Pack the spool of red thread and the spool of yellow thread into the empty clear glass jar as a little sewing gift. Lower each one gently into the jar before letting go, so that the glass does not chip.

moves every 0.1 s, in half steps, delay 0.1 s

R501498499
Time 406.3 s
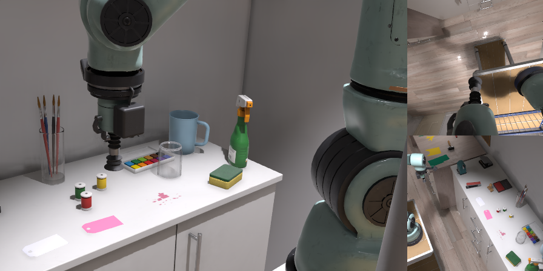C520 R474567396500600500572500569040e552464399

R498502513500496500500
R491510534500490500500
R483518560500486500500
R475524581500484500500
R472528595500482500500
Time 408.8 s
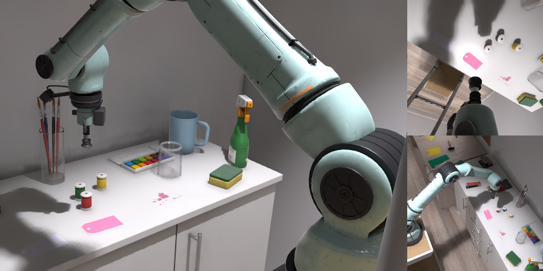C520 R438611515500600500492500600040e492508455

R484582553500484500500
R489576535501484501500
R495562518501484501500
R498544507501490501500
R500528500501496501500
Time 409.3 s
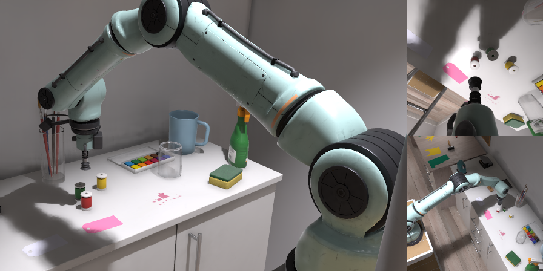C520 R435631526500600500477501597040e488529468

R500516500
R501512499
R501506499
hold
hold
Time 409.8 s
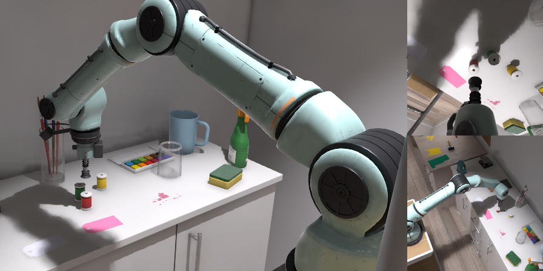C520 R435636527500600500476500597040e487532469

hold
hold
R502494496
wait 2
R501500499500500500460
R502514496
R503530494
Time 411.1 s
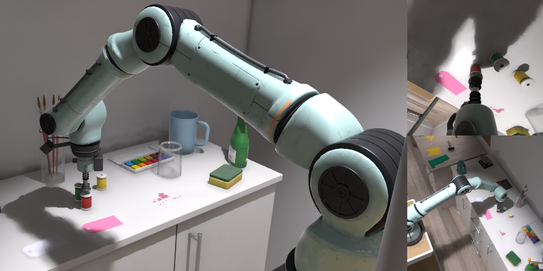C520 R435645525500600500476500597000e485538469

R501510499
R501504499
hold
hold
R501480499
R501454499
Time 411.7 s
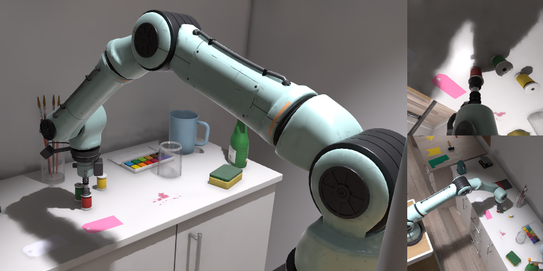C520 R435647525500600500476500597000e485540470

R503426500
R504410502
R511402512e519444488
R522404526
R537418542
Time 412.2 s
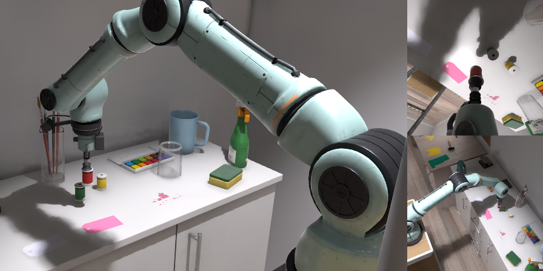C520 R436630526500600500476500597000e489527467

R549436555
R558460567
R563478575
R567492577
R567498577
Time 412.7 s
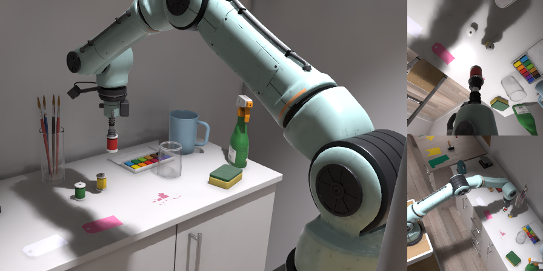C520 R448613541500600500476500597000e499522474

R566498578
R567498577
R567498577
R566498575
R562500571
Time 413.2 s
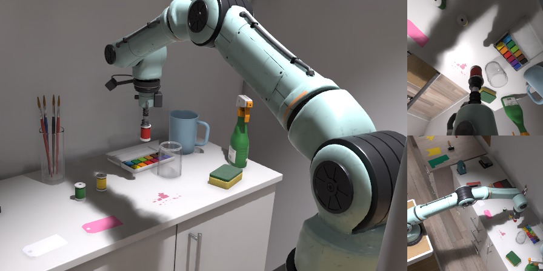C520 R468613565500600500476500597000e508532485

R556504565
R543510551
R530514535
R517516517
R510514507
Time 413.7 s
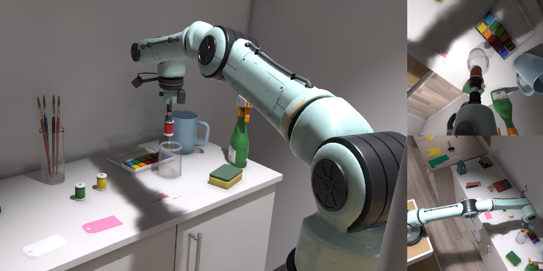C520 R482615581500600500476500597000e513550493

R504510502
R500506500
R499502499
R500500497
hold
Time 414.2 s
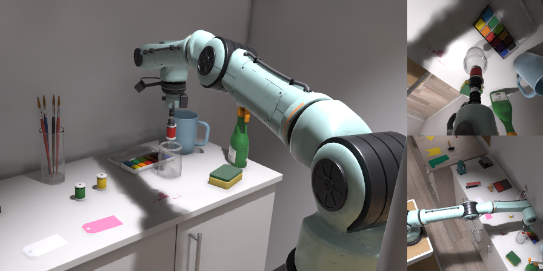C520 R483618582500600500476500597000e514554494

hold
R504512499
R506528497
R506536497501500499500
R507538499
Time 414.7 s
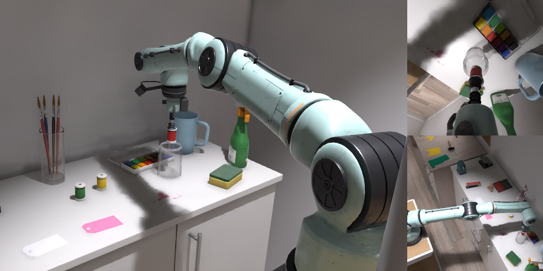C520 R483622582500600500476500597000e514555494

R506540500
R506540500501500501500
R506540500
R508540500503500500500
R508538500
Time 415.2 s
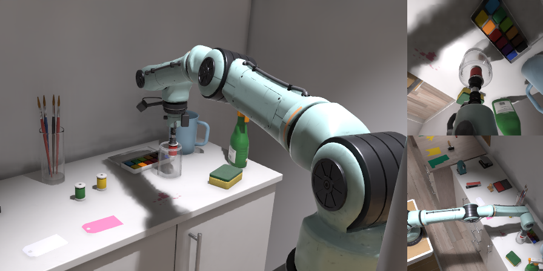C520 R485633582500600501476499597000e514560495

R511534500
R508532500501500501500
R506526500
R503518500
R501514499
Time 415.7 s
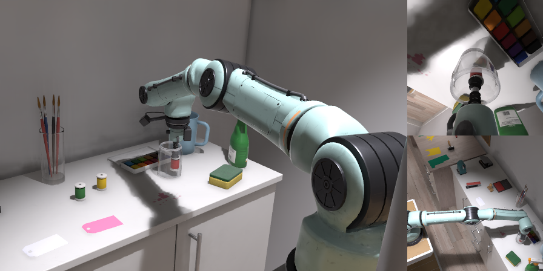C520 R487643583500600502476498597000e515566496

R500510497
R500506500
hold
hold
R500500497500500500530
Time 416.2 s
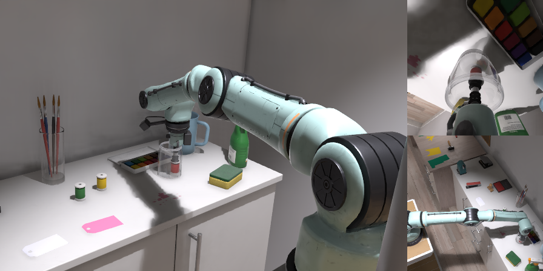C520 R487646583500600502476498597000e515569496

hold
hold
hold
hold
hold
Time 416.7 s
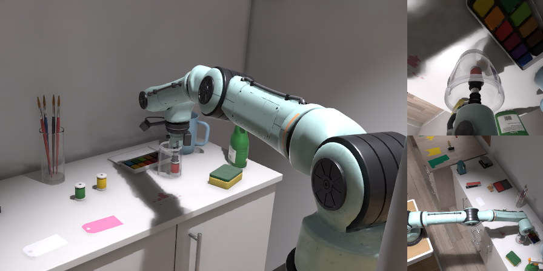C520 R487646583500600502476498597040e515569496

hold
hold
R500482497
R497464497
R492446497
R483434494
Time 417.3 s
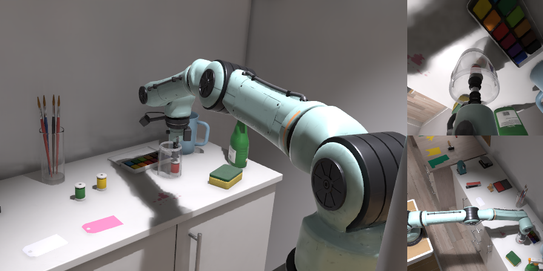C520 R487643583500600502476498597040e515565496

R473420487
R464418474
R442442459
R421472446
R411490438
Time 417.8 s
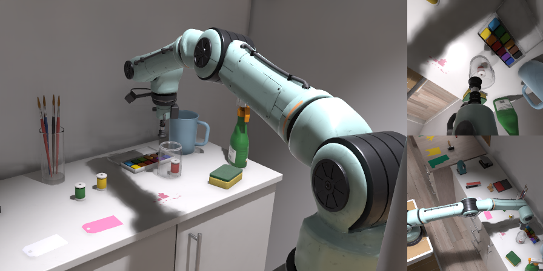C520 R475625576500600502476498597040e511549492

R410494440499500499500
R410500440497500500500
R411502441
R415510443
R422522447497500500500
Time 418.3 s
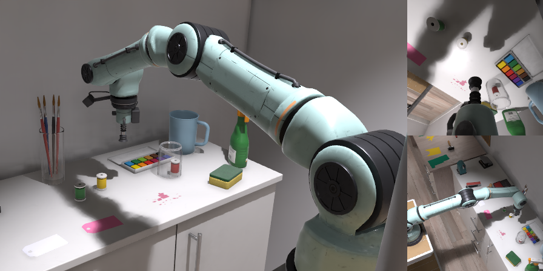C520 R450625560500600501476499597040e499546484

R447534462
R472538479
R489530491
R496522496
R500514497
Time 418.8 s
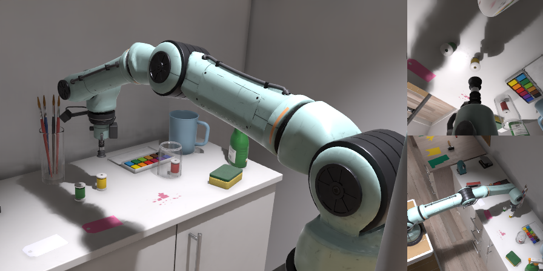C520 R439634553500600500476500597040e491554480

R501508499
R501502499
hold
hold
R501514499500500500460
R504530499
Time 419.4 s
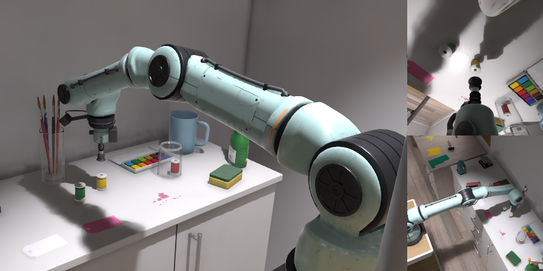C520 R439636553500600500476500597040e491556480

R504534499
R503530500
R501528499
R500520497
R500514497
